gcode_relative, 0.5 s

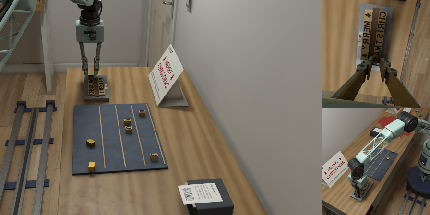R 987 288 58, 0 1 -100, -64 77 1, 24. Base. Camera -247 -744 820, 77 40 -51, 50 -86 7

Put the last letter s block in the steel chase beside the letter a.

G91 G1 X-2.4 Y0.0 Z-8.7 A0.0 B0.0 C0.0 S14.7
